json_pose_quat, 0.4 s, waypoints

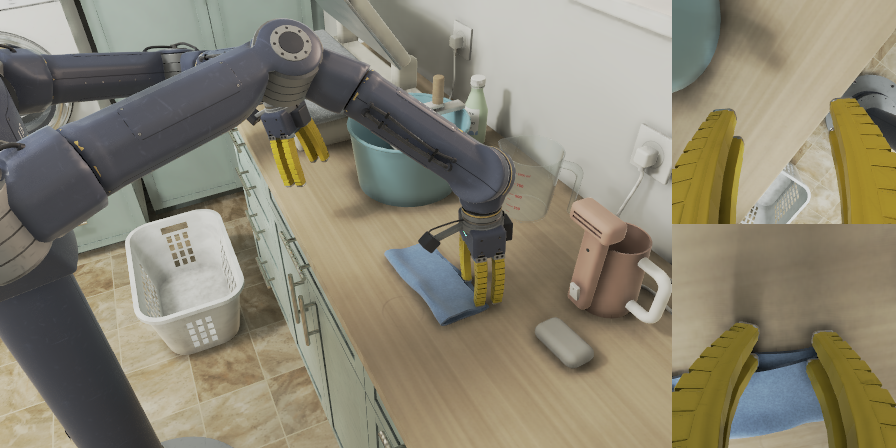R 694 -383 12, 3 -9 -100, -40 -91 7, 46. L 567 18 100, 16 -23 -96, -85 -53 -1, 78. Camera 161 -880 740, 36 69 -63, 86 -51 -7
{"right": {"position": [0.694, -0.383, 0.012], "rotation": [0.042, 0.977, -0.206, 0.022], "gripper": 0.046}, "left": {"position": [0.567, 0.018, 0.100], "rotation": [0.062, 0.865, -0.483, 0.125], "gripper": 0.078}}

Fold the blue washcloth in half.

{"right": {"position": [0.695, -0.382, 0.009], "rotation": [0.042, 0.978, -0.205, 0.022], "gripper": 0.044}}
